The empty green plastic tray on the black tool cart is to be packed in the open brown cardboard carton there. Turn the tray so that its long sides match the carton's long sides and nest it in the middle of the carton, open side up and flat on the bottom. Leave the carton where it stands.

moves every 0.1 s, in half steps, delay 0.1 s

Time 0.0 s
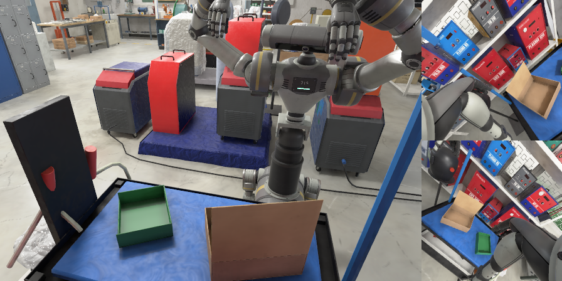C530 R513528487503600500475500403080t513490603i518589604m503590605r489590602l476588586e488533564 L576531417500600502523498597081t513510603i518411604m503411605r489410602l476412586e646532434

hold
R499506498 L499506498
R498518492502500499500e490520482 L499522494502500499500e500516488
R497534490e485542469 L499538489e500530479
R497548486504500498500e480558463 L497552486502500499500e502538471
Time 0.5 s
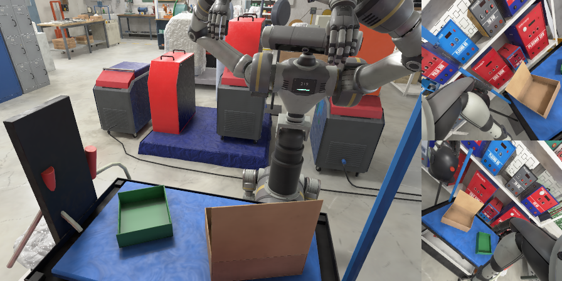C530 R513531486503600500475501403080t513490603i518589604m503590605r489590602l476588586e487535563 L576534417500600502523498597081t513510603i518411604m503411605r489410602l476412586e647533433

R498554488e478564464 L496558489503500501500e507538471
R499550498e479562466 L499552498e506534474
R499538503501500502500e485554469 L501538502e504528477
R500538500e487552468 L500538500502500499500e502526478
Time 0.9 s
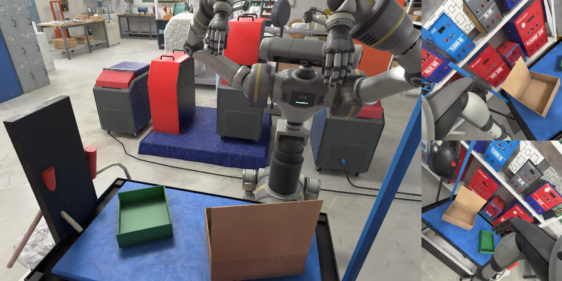C530 R512542484503600501475502403080t513490603i518589604m503590605r489590602l476588586e482549555 L575546415500600504523496597081t513510603i518411604m503411605r489410602l476412586e648542426

R501540497e486554467 L499542498e501528477
R499540498e486556467 L499540498e502526478
R500538504e487556468 L502536504e502526478
R502538508e486556467 L504536507498500501500e503526480
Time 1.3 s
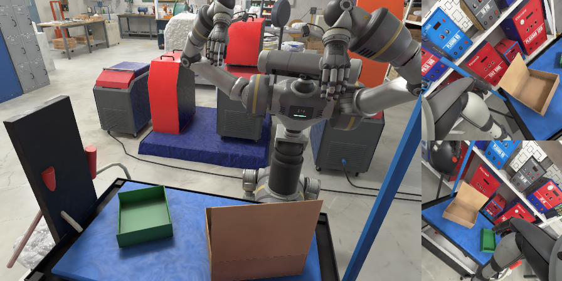C530 R512551484503600502475503403080t513490603i518589604m503590605r489590602l476588586e479561548 L575555414501600504523495597081t513510603i518411604m503411605r489410602l476412586e648548421

R504536507498500501500e487554468 L502534508e502522483
R503530510e494546476 L501524511497500499500e498518488
R503516514497500499500e503532489 L503508514496500500500e496510493
R503502514497500499500 L502496512e498500501
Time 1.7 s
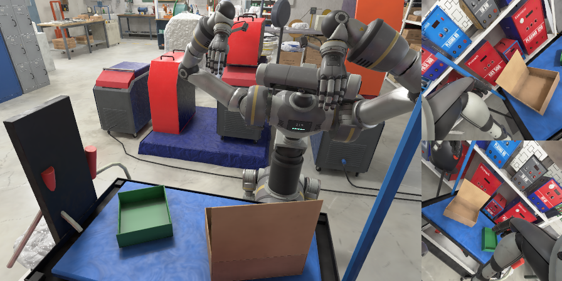C530 R513558486503600501475501403080t513490603i518589604m503590605r489590602l476588586e477572541 L575561416500600503523497597081t513510603i518411604m503411605r489410602l476412586e649553417

hold
hold
hold
L499506494
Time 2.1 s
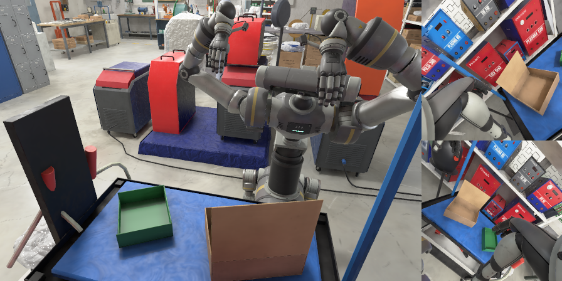C530 R513558488503600499475500403080t513490603i518589604m503590605r489590602l476588586e477574542 L576560418500600501523499597081t513510603i518411604m503411605r489410602l476412586e648553418

hold
R500498500499502498500
R498498496498504496500
R495500491498508492500
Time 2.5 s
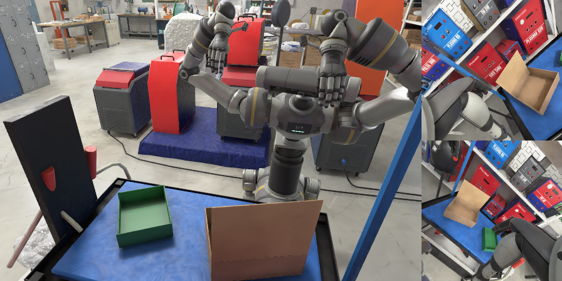C530 R513558487504600499474500404080t513490603i518589604m503590605r489590602l476588586e477574542 L576560418500600502523498597081t513510603i518411604m503411605r489410602l476412586e648553418

R492500490498510488500
R491498491496514484500
R489498488496518480500
R487498484495520475500
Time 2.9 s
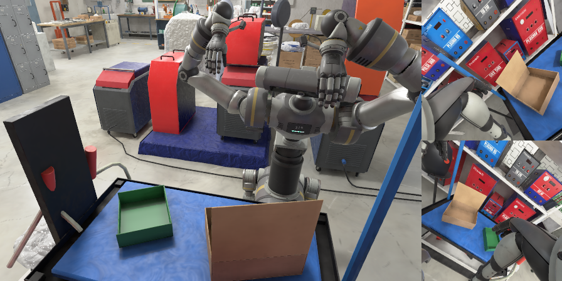C530 R512557485514599496465501406080t513490603i518589604m503590605r489590602l476588586e476575541 L576561417500600502523498597081t513510603i518411604m503411605r489410602l476412586e648553418

R485498481494524472500
R481498478493528470500e496514500
R480496477494530464500e496514500
R477496474495532462500e494516497
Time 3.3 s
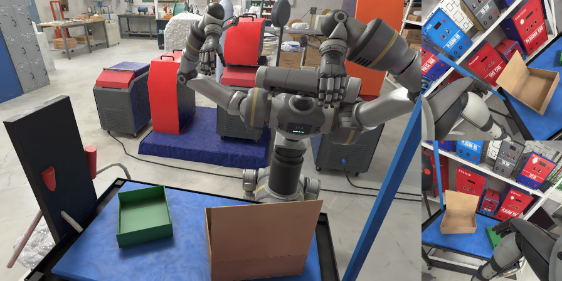C530 R509556480534593487448506415080t513490603i518589604m503590605r489590602l476588586e475578540 L576561417500600502523498597081t513510603i518411604m503411605r489410602l476412586e648553417

R472496470494536460500
R468496467495540457500
R466498466496542452500
R462500464497542449500e488522491
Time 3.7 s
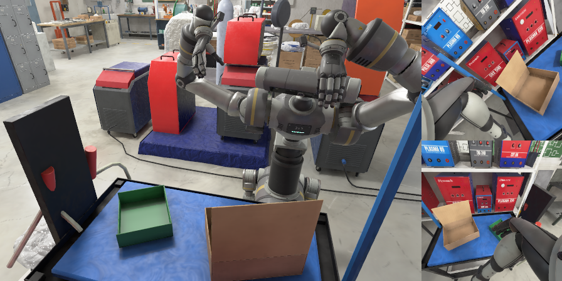C530 R503554472556578470431523431080t513490603i518589604m503590605r489590602l476588586e473582539 L576561417500600502523498597081t513510603i518411604m503411605r489410602l476412586e648553417

R456502458498544446500e489520492
R454504457501548444500
R451506456502550442500
R446510452504550441500e489524483
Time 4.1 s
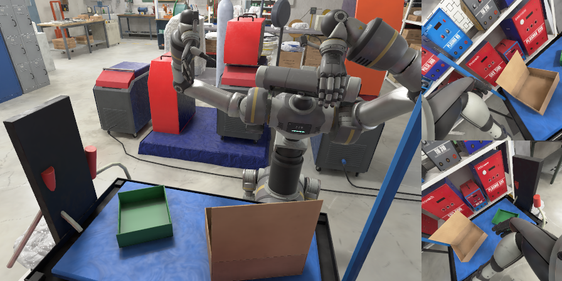C530 R492553462569551448427553456080t513490603i518589604m503590605r489590602l476588586e470586537 L576560417500600502523498597081t513510603i518411604m503411605r489410602l476412586e648553418

R443516449507552437500e490524485
R443520449508554436500
R443522449510554435500
R440530449512554434500e489520476
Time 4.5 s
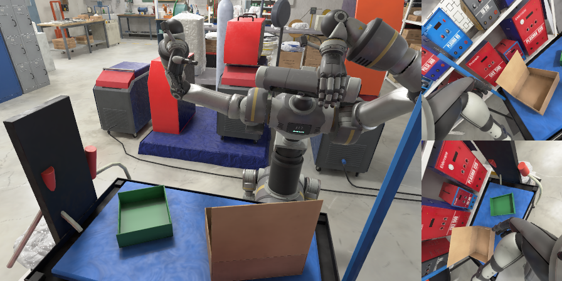C530 R479556451560522423450585485080t513490603i518589604m503590605r489590602l476588586e467592532 L576560417500600502523498597081t513510603i518411604m503411605r489410602l476412586e648553417

R441536446514554435500e490522478
R442540445516554434500e490520474
R443546447518556433500e489520472
R448552447521556434500e492522473
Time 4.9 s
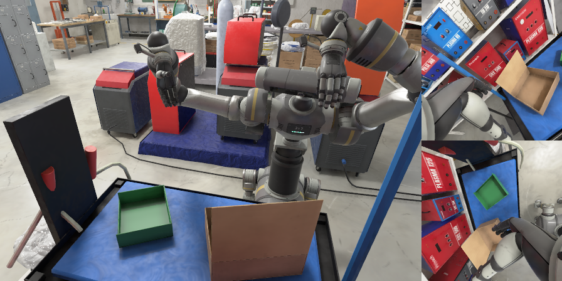C530 R464565439532508406497600508080t513490603i518589604m503590605r489590602l476588586e465597527 L576561417500600502523498597081t513510603i518411604m503411605r489410602l476412586e648553417

R452556446522556436500e492518473
R456562449523554435500e494518472
R461562450524554436500e493520470
R467564452525554438500e494516469 Le505496504
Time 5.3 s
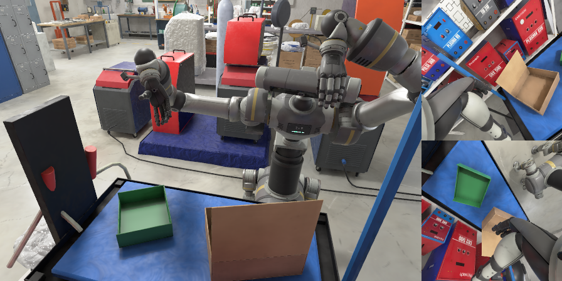C530 R452579428497517402549586514080t513490603i518589604m503590605r489590602l476588586e463601521 L576561417500600502523498597081t513510603i518411604m503411605r489410602l476412586e648553417

R472566454526554440500e494514469
R477568453527554442500e495514471
R483568452526552444500e496512468
R489562458527552449500e497510465
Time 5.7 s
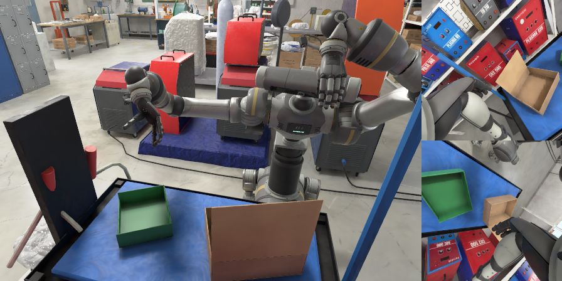C530 R446597418471547417587549497080t513490603i518589604m503590605r489590602l476588586e462606512 L576561417500600502523498597081t513510603i518411604m503411605r489410602l476412586e648553417

R491560464528552451500e499508469
R495560462526550452500e499506469
R498560460525548454500e500508470
R503556464524548457500e500506470
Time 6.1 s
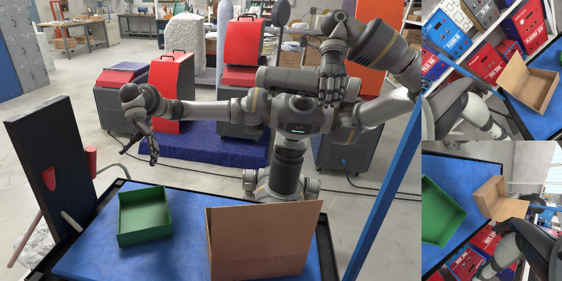C530 R446611411466574442593519469080t513490603i518589604m503590605r489590602l476588586e462607505 L576561417500600502523498597081t513510603i518411604m503411605r489410602l476412586e648553417

R504550470523546462500e501504472
R505546472522544465500e502502474
R506544469522544465500e503500476
R506542469519542469500
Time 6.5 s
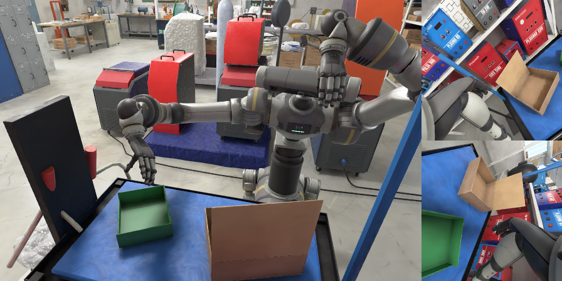C530 R448621405473590467580502440080t513490603i518589604m503590605r489590602l476588586e462608499 L576561417500600502523498597081t513510603i518411604m503411605r489410602l476412586e648553418

R508538473517540472500
R506534478516538475500
R506530478515534478500e503496480
R506530478514532481500e502494483
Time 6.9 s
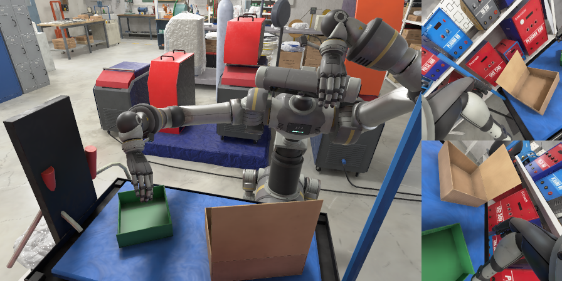C530 R450628400483597483562497422080t513490603i518589604m503590605r489590602l476588586e462609495 L576560417500600502523498597081t513510603i518411604m503411605r489410602l476412586e648553418

R507524480513530482500e503496485
R505522484511528483500
R503516485508526486500
R504518486508522489500
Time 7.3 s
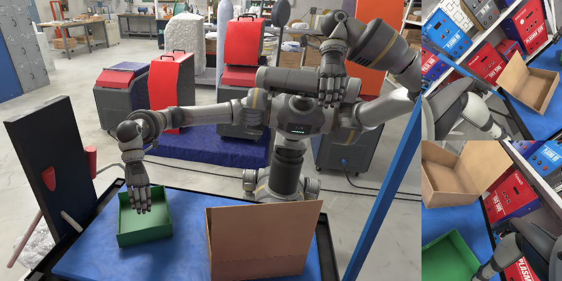C530 R452633396494600495542498409080t513490603i518589604m503590605r489590602l476588586e463608491 L576561417500600502523498597081t513510603i518411604m503411605r489410602l476412586e648553418

R502516487507518492500
R501512490505516493500e501494493
R502508495503512494500
R501504497503508496500
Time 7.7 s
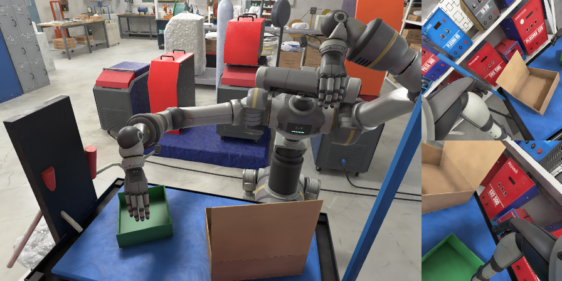C530 R453636394501600500530500404080t513490603i518589604m503590605r489590602l476588586e463608488 L576561417500600502523498597081t513510603i518411604m503411605r489410602l476412586e648553417

R501504497503506496500
R501502497
R502502499500500500500
hold
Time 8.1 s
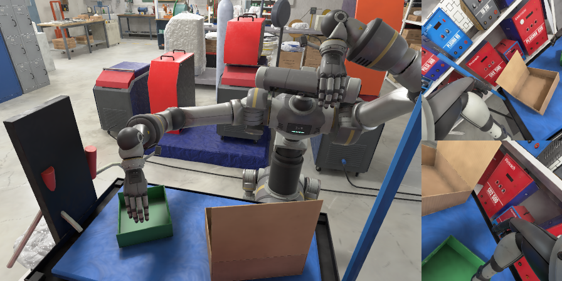C530 R453637393503600501526500403080t513490603i518589604m503590605r489590602l476588586e463608488 L576561417500600502523498597081t513510603i518411604m503411605r489410602l476412586e648553417

R500500500
hold
Rt500503501i500497501m500497500r500497500l500498501
R500504500t500507501i500493501m500493500r500493500l500495503
R499508498t500510501i500491501m500490500r500490500l500493504
R499514498t500510500i500490500m500489500r500490500l500493503
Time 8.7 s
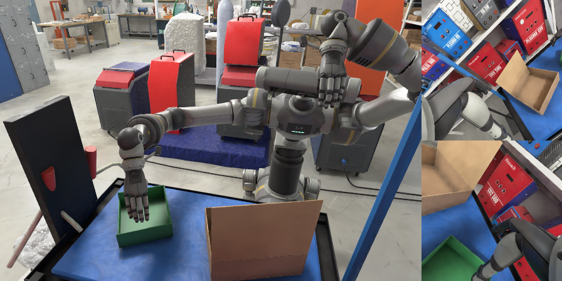C530 R453637393503600501526500404080t513493604i518585605m503586605r490586602l476586587e463608488 L576561417500600502523498597081t513510603i518411604m503411605r489410602l476412586e648553417

R499520498t500510500i500490500m500489500r500490500l501492503
R500524500t500510500i500490500m500489500r500490500l501492502
R500530500t500511500i500490500m500490500r500489500l500491501
R499534498t500511500i500489500m500490500r500489500l500490501
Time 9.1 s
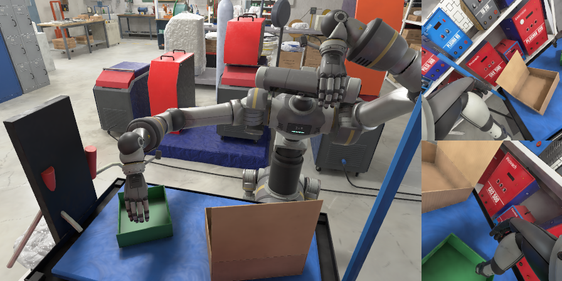C530 R453641393503600501526500404053t513506605i518572606m503572605r490573602l477575591e463609488 L576561417500600502523498597081t513510603i518411604m503411605r489410602l476412586e648553417

R501536497t500504500i500499500m500499500r500494500
R503538496t501515498i500493499m500496499r500496500l500494500
R501538497t500500499i500497500m500497500l500499500
R502538499t500501500i500497500m500496500r500498500l500498500
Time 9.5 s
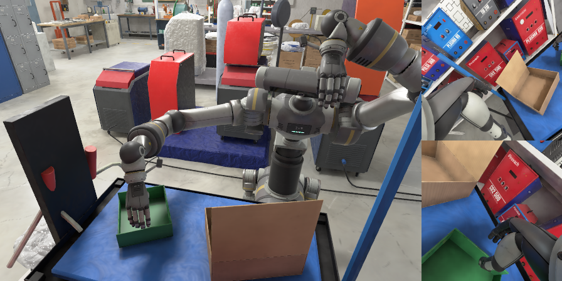C530 R453649392503600501526500404035t513517604i518564605m503565605r490563602l477565592e463612488 L576561417500600502523498597081t513510603i518411604m503411605r489410602l476412586e648553417

R502536499t500508499i500494499m500497500
R501536497t500499501i500500499m500499500l500499500
R501534497i500501500
R501532497t500495501i500503501
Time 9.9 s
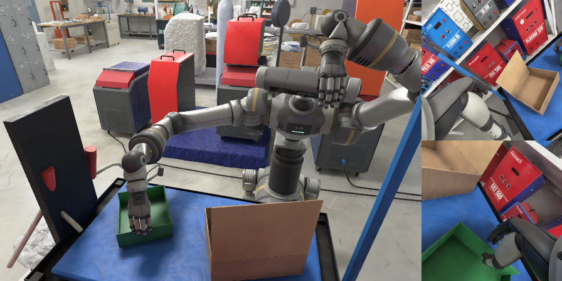C530 R453657392503600501526500404024t513523604i518558605m503561605r490561602l477563592e464614488 L576561417500600502523498597081t513510603i518411604m503411605r489410602l476412586e648553417

R499528498t500498500
R500522500
R502516499
R502510499
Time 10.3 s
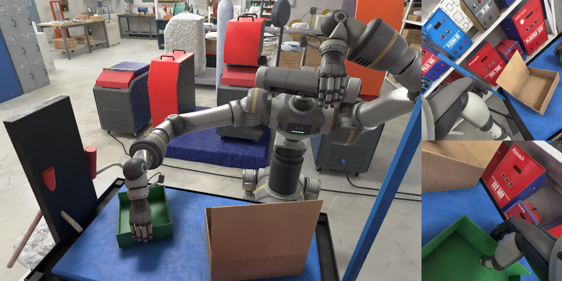C530 R453663391503600501526500404030t513518605i518561606m503561605r490561602l477563592e464616488 L576561417500600502523498597081t513510603i518411604m503411605r489410602l476412586e648553417

R500506500
hold
hold
R500500500
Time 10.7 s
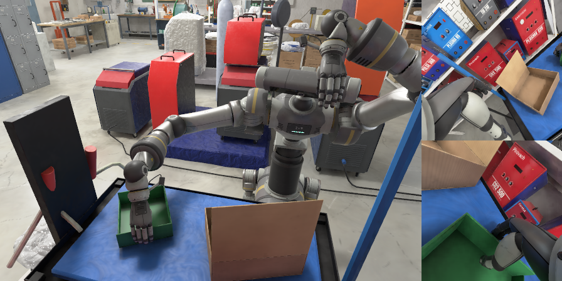C530 R454665391503600501526500404030t513518605i518561606m503561605r490561602l477563592e464617488 L576561417500600502523498597081t513510603i518411604m503411605r489410602l476412586e648553417

hold
Rt500504500i500496500m500497500r500496500l500498500
Rt500505500i500494500m500495500r500495500l500496500
Rt500505500i500494500r500495500
Rt500505500i500494500m500495500r500495500l500496500
Rt500504500i500494500m500495500r500495500l500495500
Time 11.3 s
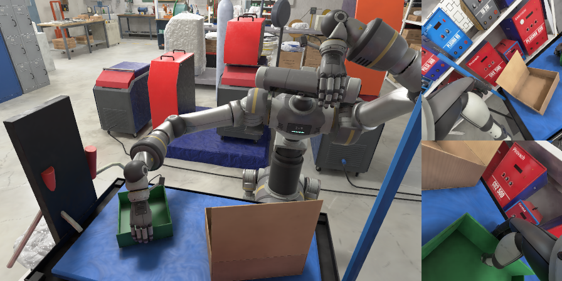C530 R454665391503600501526500404020t513523605i518555606m503556605r490556602l477560592e464617488 L576561417500600502523498597081t513510603i518411604m503411605r489410602l476412586e648553417

Rt500504500i500494500m500495500r500495500l500495500
Rt500504500i500494500m500495500r500495500l500494500
Rt500505500i500494500m500495500r500495500l500494500
Rt500505500i500493499m500495500r500494500l500494500
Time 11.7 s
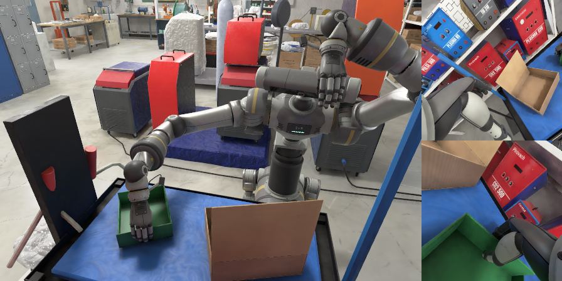C530 R454665391503600501526500404007t513528605i518548606m503549605r490549602l476552592e464617488 L576561417500600502523498597081t513510603i518411604m503411605r489410602l476412586e648553417

Rt500505500i500498499m500495500r500494500l500494500
Rt499505500i500500499m500495500r500495500l501494500
Rt500506498i499495498m500499499r500498499l501494500
Rt502519492i499487495m500496497r501496498l500495500
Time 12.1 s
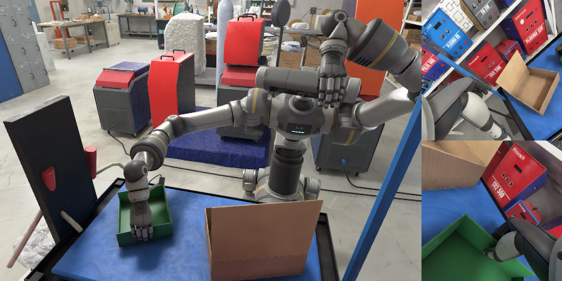C530 R454665391503600501526500404001t513531605i518546605m503545606r489545603l477545592e464617488 L576561417500600502523498597081t513510603i518411604m503411605r489410602l476412586e648553417

Rt504530483i499482492m501493495r501494497l501497499
Rt505533480i498481491m501492495l501497499
Rm500492496l501496499
Rt505532481i499481491l501497499
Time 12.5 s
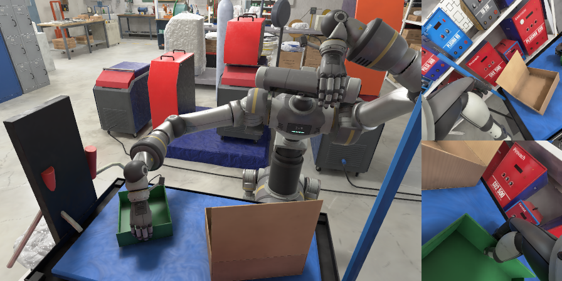C530 R454665391502600501527500404000t513533604i518544605m504544604r489544602l476543593e464617488 L576561417500600502523498597081t513510603i518411604m503411605r489410602l476412586e648553417

Rl502497499
R500500500500502500500l502497499
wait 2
R500498500
R500492500
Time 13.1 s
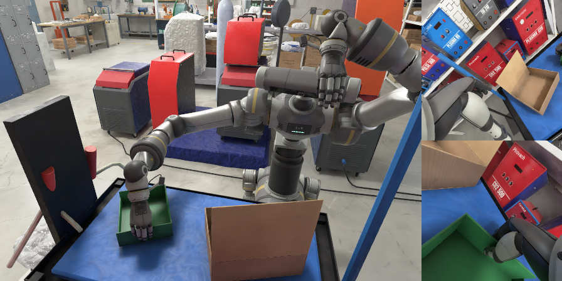C530 R454665391503600501527500404000t513533604i517543606m502544604r489544602l476543593e464617488 L576561417500600502523498597081t513510603i518411604m503411605r489410602l476412586e648553417

R500486500
R500480500
R500476500t504532481i499480490m502494497l500498499
R500472500
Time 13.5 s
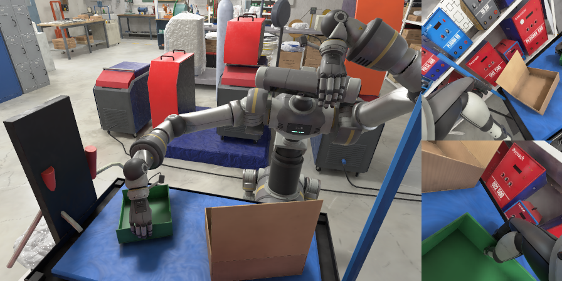C530 R454662391503600501526500403000t513533604i517544606m502543604r490543602l477541592e464616488 L576561417500600502523498597081t513510603i518411604m503411605r489410602l476412586e648553417

R500466500
R499464498
R499464498
R499464498
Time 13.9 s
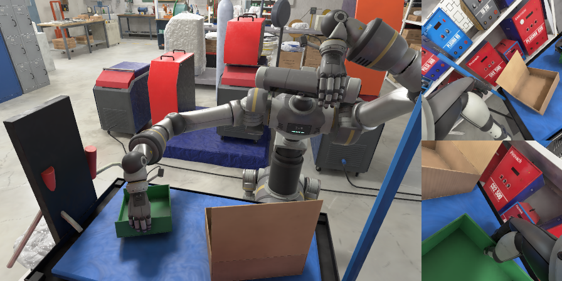C530 R453655391503600501526500403000t514533604i517544606m505544604r490542602l477540591e464614488 L576561417500600502523498597081t513510603i518411604m503411605r489410602l476412586e648553418

R500466500r500498499
R502468499
R503474501e500486496
R500478500e501488497
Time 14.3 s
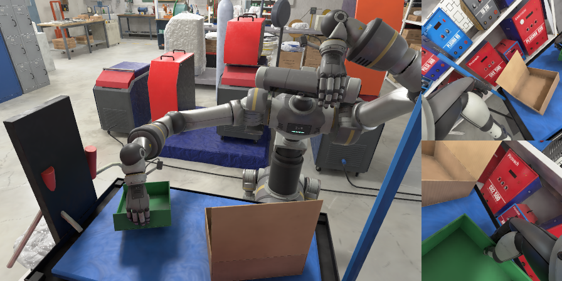C530 R453648391503600501526500403000t514533604i517544606m505544604r489542601l477539591e464612487 L576561417500600502523498597081t513510603i518411604m503411605r489410602l476412586e648553417

R500484500e501492497
R500490500
Rt503532481i498479489m499495498
hold
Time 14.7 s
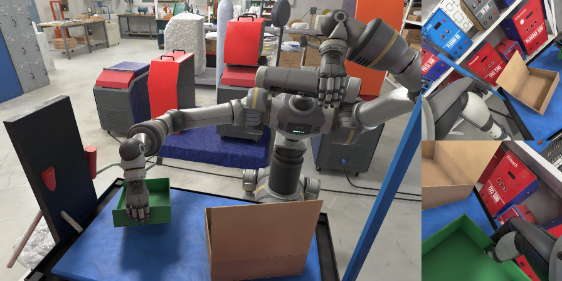C530 R453645391503600501526500403000t514533604i517544606m504544604r489542601l477539591e464610487 L576561417500600502523498597081t513510603i518411604m503411605r489410602l476412586e648553418

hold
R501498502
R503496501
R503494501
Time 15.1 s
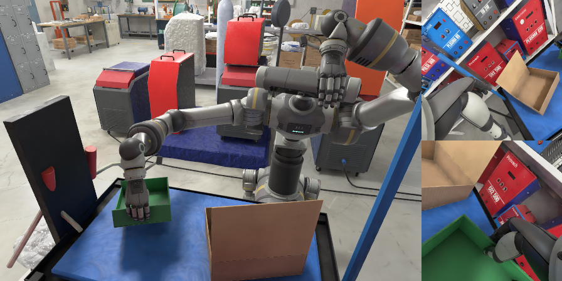C530 R453644391503600501526500403000t514533604i518544606m503543604r489542602l477539591e464610487 L576561417500600502523498597081t513510603i518411604m503411605r489410602l476412586e648553418

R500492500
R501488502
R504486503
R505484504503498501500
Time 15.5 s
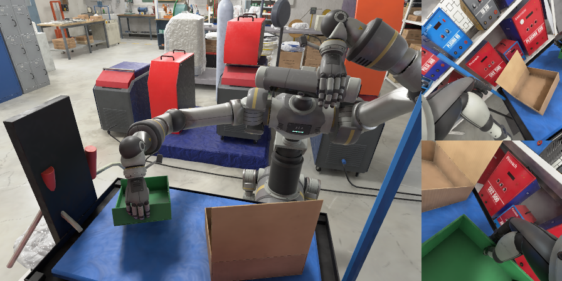C530 R454643392503600501526500403000t514533604i518544606m503543604r489542602l477539591e464610487 L576561417500600502523498597081t513510603i518411604m503411605r489410602l476412586e648553418

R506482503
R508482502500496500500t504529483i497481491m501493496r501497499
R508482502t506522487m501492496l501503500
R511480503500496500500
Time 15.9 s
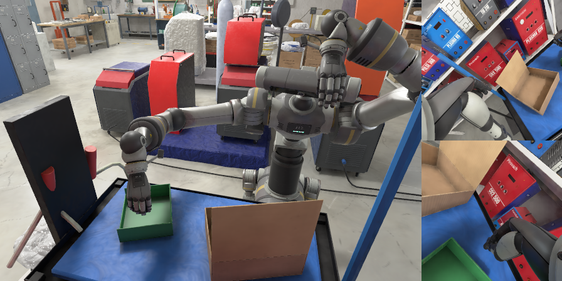C530 R455639392502600501528500404000t511543600i518539605m503543604r490539600l477540591e464609488 L576561417500600502523498597081t513510603i518411604m503411605r489410602l476412586e648553418

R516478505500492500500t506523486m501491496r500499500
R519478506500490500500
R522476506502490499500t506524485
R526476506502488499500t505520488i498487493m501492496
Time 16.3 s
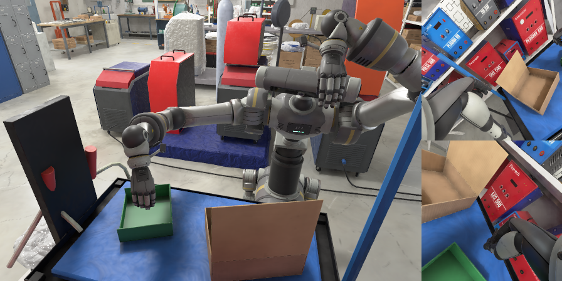C530 R459634393502600501533500406000t511543601i518539604m503543605r490538600l478542591e463608488 L576561417500600502523498597081t513510603i518411604m503411605r489410602l476412586e648553418

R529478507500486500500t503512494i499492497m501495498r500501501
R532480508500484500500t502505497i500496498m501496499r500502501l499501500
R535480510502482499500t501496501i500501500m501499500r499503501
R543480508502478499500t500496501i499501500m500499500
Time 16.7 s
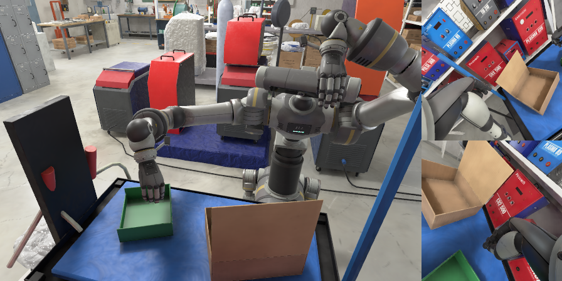C530 R465629395502600502544501410000t512542601i520540605m503543605r490540601l477543591e463606488 L576561417500600502523498597081t513510603i518411604m503411605r489410602l476412586e648553418

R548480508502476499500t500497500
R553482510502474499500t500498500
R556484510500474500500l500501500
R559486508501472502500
